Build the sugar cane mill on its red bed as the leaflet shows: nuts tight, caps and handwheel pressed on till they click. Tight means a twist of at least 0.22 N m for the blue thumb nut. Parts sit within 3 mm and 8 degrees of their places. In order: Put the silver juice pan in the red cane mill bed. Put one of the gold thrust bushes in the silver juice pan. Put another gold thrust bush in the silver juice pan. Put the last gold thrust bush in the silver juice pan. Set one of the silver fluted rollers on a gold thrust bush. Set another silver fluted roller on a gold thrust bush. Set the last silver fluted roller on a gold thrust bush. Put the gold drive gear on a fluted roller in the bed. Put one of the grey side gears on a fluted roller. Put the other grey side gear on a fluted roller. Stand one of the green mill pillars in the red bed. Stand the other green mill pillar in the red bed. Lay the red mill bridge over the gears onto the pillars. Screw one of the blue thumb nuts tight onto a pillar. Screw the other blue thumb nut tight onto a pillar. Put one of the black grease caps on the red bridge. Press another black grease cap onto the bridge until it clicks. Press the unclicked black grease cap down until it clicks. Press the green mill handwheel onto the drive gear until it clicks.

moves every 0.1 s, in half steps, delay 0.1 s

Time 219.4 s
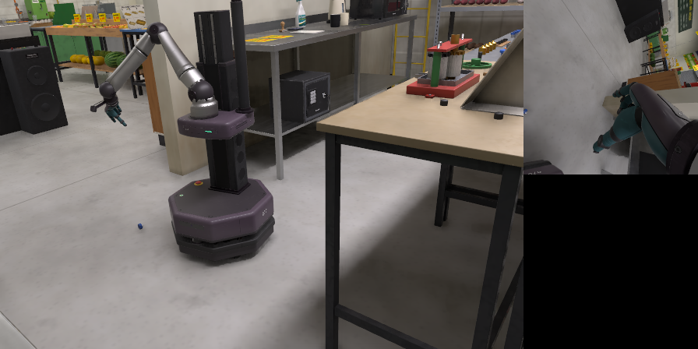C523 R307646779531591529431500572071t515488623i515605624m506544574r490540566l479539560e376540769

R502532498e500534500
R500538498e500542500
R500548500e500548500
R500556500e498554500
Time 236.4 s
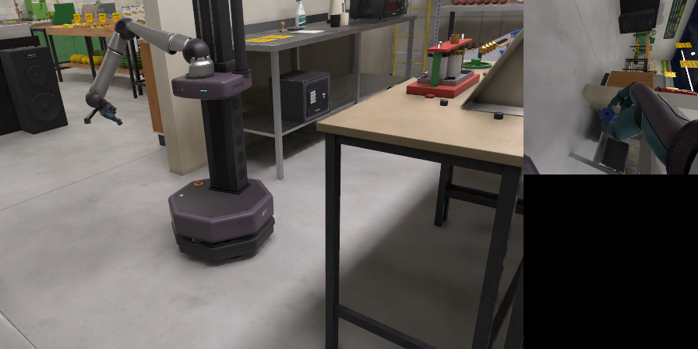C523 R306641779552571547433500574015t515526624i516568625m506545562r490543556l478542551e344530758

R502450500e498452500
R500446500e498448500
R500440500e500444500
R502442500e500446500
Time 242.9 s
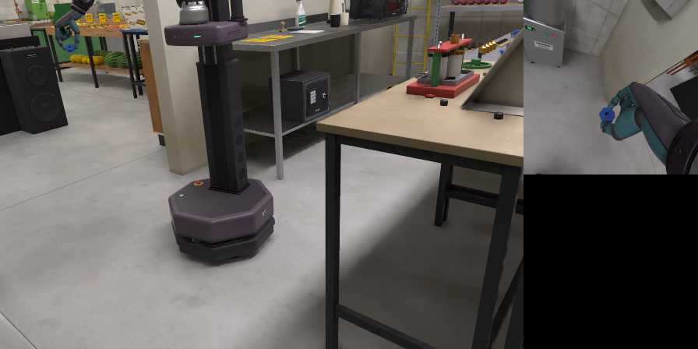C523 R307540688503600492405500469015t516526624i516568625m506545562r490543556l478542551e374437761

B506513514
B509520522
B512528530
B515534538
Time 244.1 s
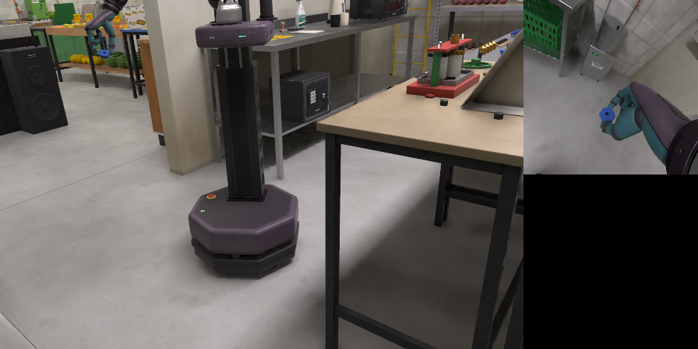C523 R375540613506600493423500437015t516526624i516568625m506545562r490543556l478542551e415436701

R504498502 B527571578
B527571578
B528571578
B528571577
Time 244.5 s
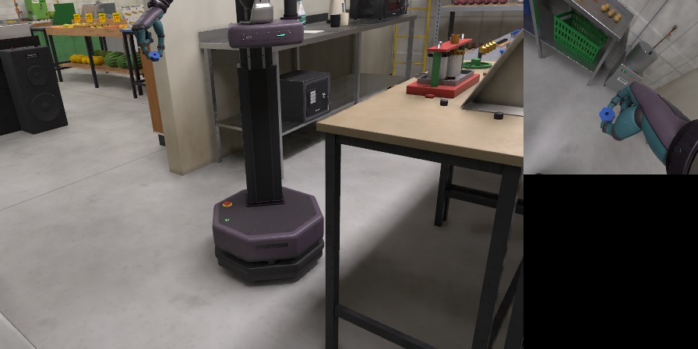C523 R428540582507600495438500421015t516526624i516568625m506545562r490543556l478542551e447436677

B527569576
B526566573
B525562569
B524559565
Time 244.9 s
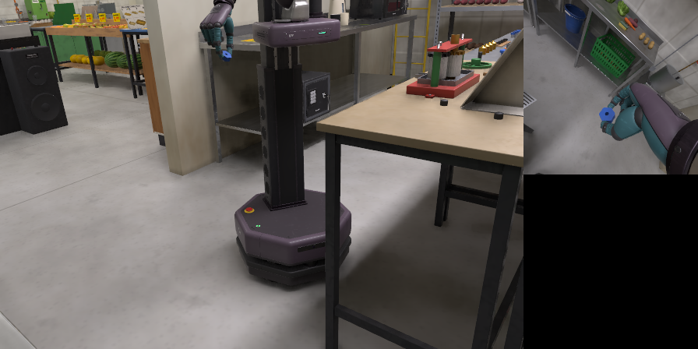C523 R484540563508600497457500410015t516526624i516568625m506545562r490543556l478542551e482436661

B522555560
B520549555
B518543548
B516537542
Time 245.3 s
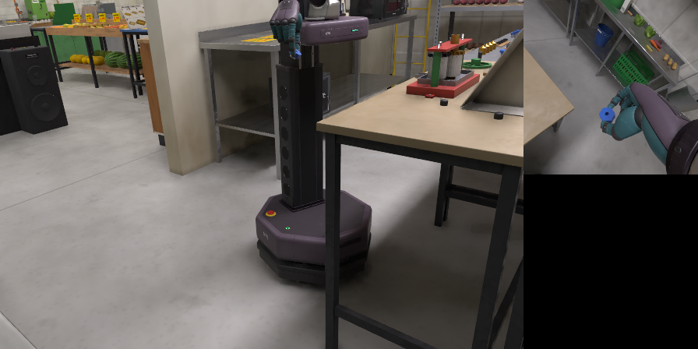C523 R530540558508600498472500404015t516526624i516568625m506545562r490543556l478542551e510436653

B514531534
B511524527
B508517519
B504510511
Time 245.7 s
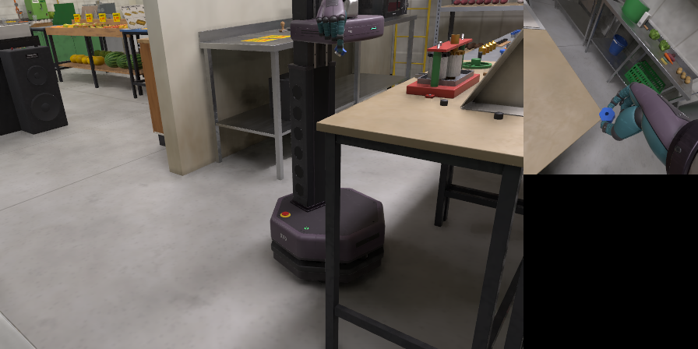C523 R555540558508600499481500402015t516526624i516568625m506545562r490543556l478542551e525436651

hold
hold
hold
hold
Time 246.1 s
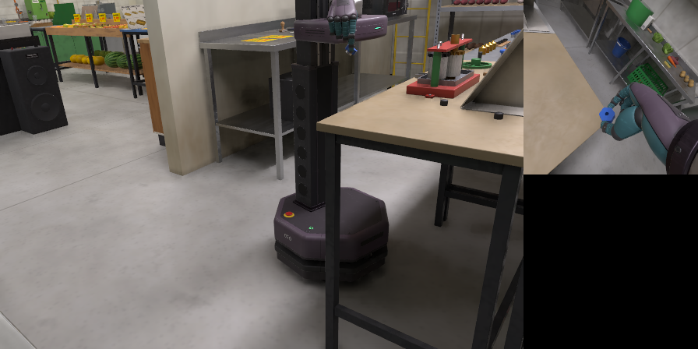C523 R558540558509600499482500402015t516526624i516568625m506545562r490543556l478542551e526436651

hold
R504502500498494494500
R510510494497488486500
R529526483497480476500
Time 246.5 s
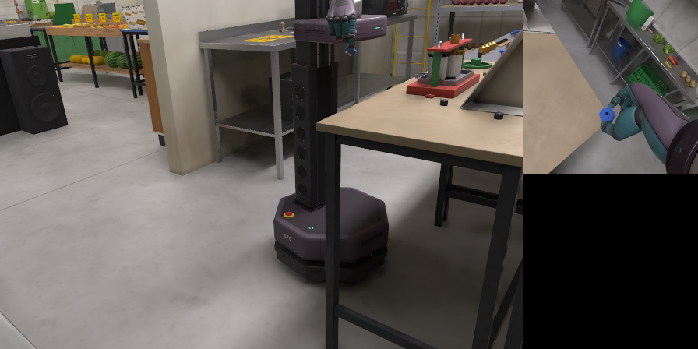C523 R559541558512599499485500401015t516526624i516568625m506545562r490543556l478542551e524438651

R551544470495476472500
R574560457497476472500e447592434
R586570450497476472500
R590574448499476470500
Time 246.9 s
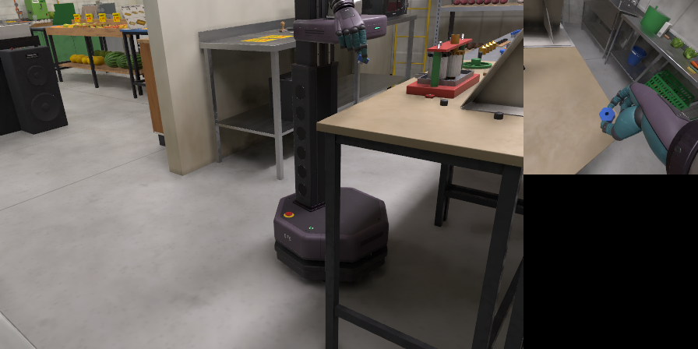C523 R570550551527596500499500400015t516526624i516568625m506545562r490543556l478542551e515452642

R588572450499474468500
R586572450499472466500
R586572450501472466500e460708442
R588576448501474468500e486714443
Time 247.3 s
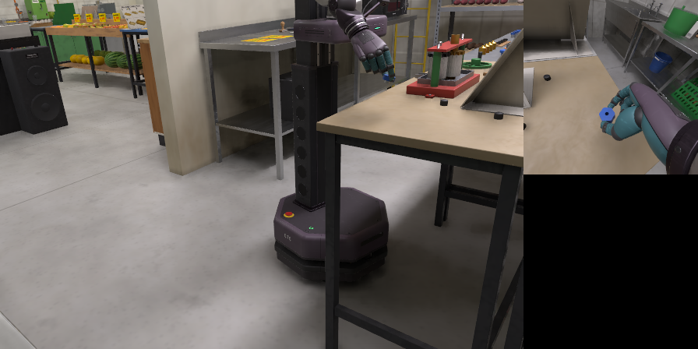C523 R586562542545589506515499401015t516526624i516568625m506545562r490543556l478542551e507481630

R586576450503476470500
R578574455505476470500
R564568463505476472500
R541554476505480476500
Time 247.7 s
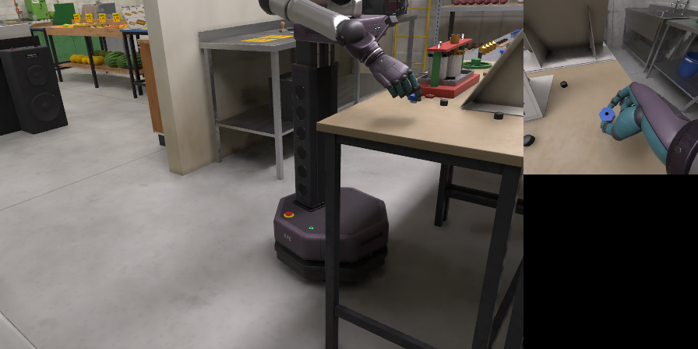C523 R600574534558580517529499404015t516526624i516568625m506545562r490543556l478542551e510514622

R525540487503486484500
R510522496500492490500
hold
R502500502
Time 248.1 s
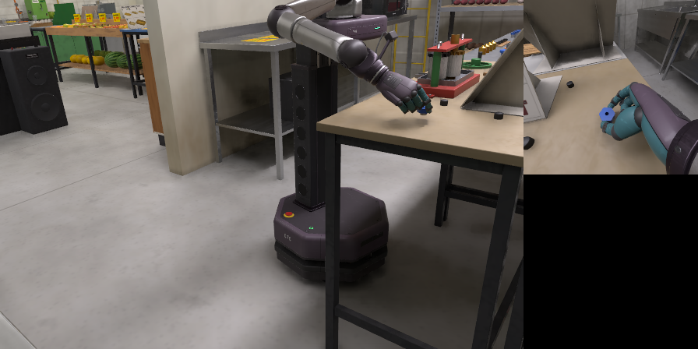C523 R603580533563575522535497406015t516526624i516568625m506545562r490543556l478542551e515526621

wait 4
R500496502
hold
hold
R500504504
R500512504502500500500
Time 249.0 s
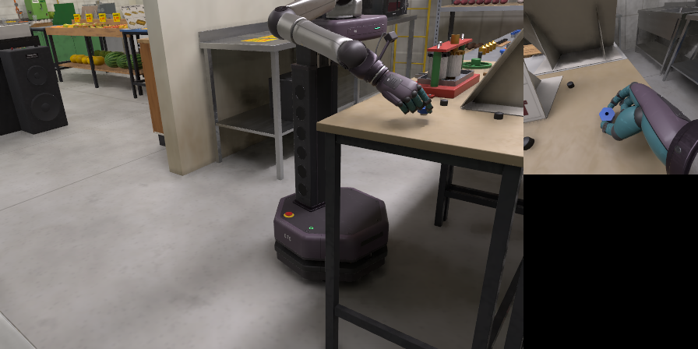C523 R603579532563575521535497406015t516526624i516568625m506545562r490543556l478542551e515526621

R500516504
R500514502e504514502
R500510502e504514502
R500508502t501516496i501484496
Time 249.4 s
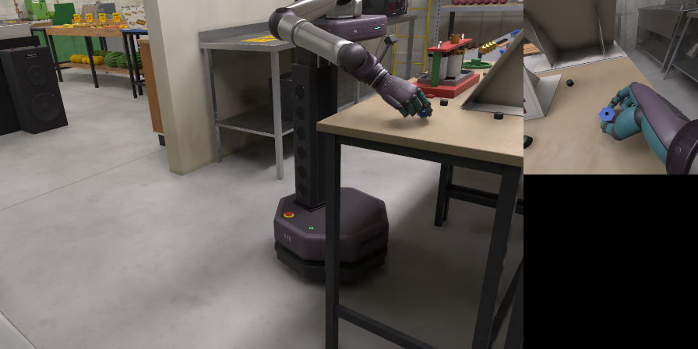C523 R603582533563575522535498406015t516526624i516568625m506545562r490543556l478542551e515528621

R500506504t500505499i500494499
R500506504t500499500i500501500
Rt500497500i501503500
Rt500495500i501505500
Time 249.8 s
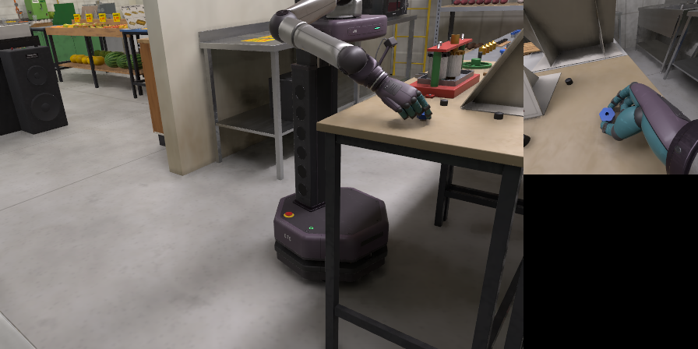C523 R603583533563575522535498406018t516524624i516569625m506545562r490543556l478542551e516529622

Rt500489500i500511500m500499505r500498504l500498504
Rt499491500i499508500m500499506r500499504l500499503
Rm500500506r500498507l501498506
Rt499499500m500500506
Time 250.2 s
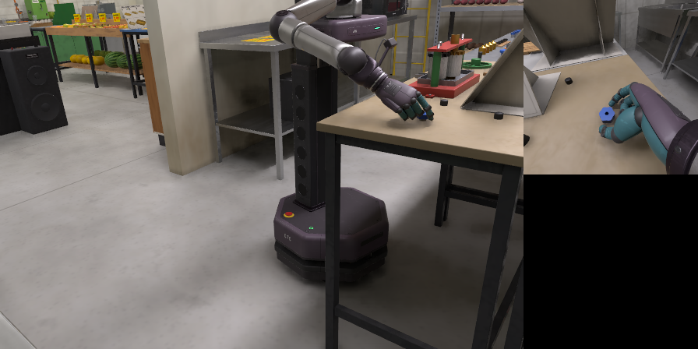C523 R603584533563575522535498406032t515515624i516579625m506544567r490541559l478540554e516529622

R498492502m500500506r500500504l500500503
R492480500r500500502l500500502
R486470497r500500502l500500502
R482464495
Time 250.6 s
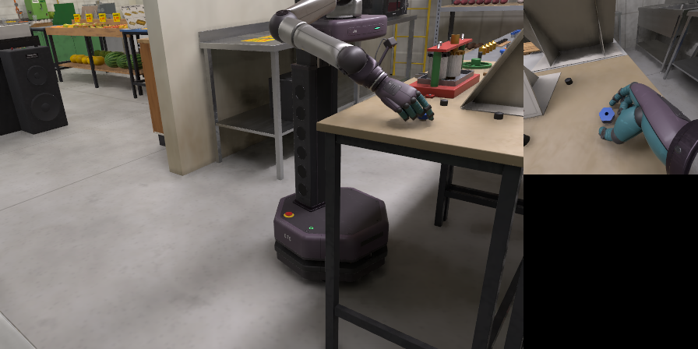C523 R602582532563575522535498406032t515514624i515579625m506544574r490541564l478540558e515528622

R482462495r500500502
R484458495
R486450497
R488438499e488468501
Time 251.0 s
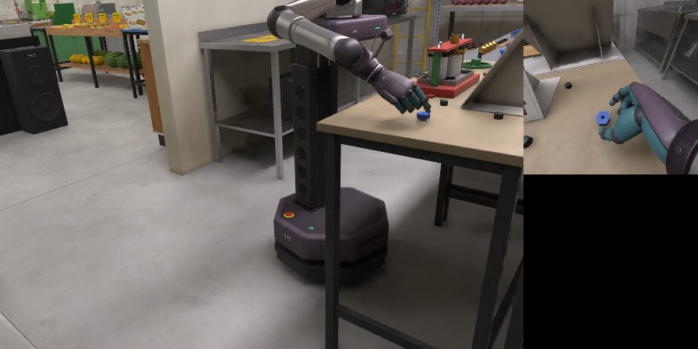C523 R599576531563575522535498406032t515514624i515579625m506544574r490541566l478539559e514524622

R490430500e488464501
R492428502e488462501
R496436502e490464502
R498448502e494472500
